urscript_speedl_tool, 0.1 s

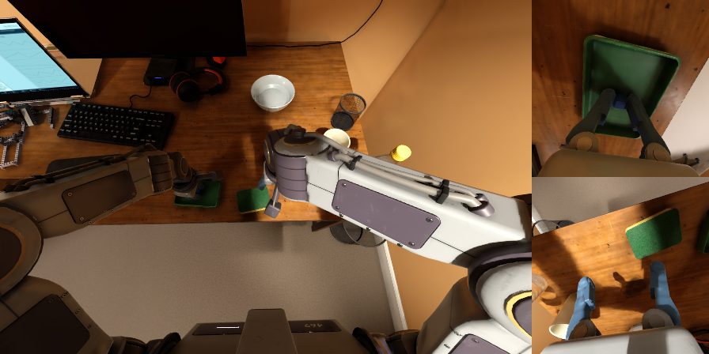R 33 437 151, 0 100 0, -100 0 -2, 72. L -208 542 165, 0 100 0, -11 0 -99, 15. Base. Camera 1312, 0 93 36, 100 0 0

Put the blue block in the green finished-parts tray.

speedl(in_tool([0.000, 0.000, 0.000, 0.00, 0.00, 0.00]), a=5) # right
rq_move(0) # right
speedl(in_tool([0.003, -0.001, -0.016, 0.00, 0.00, 0.00]), a=5) # left
rq_move(216) # left
set_base([0.000, 0.000, 0.00])
